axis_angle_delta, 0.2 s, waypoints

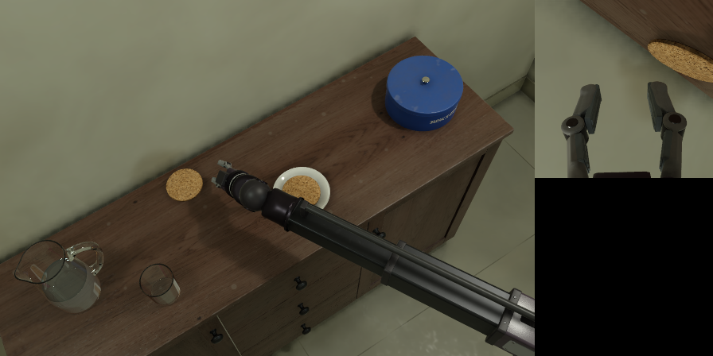R 1010 446 75, 84 13 -53, -44 74 -51, 35. Camera 275 620 1286, 46 -19 -86, -52 -85 -9

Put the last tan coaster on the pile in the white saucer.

position: 2.2 1.8 -0.5; rotation: 0.80 0.28 -0.53 8.5
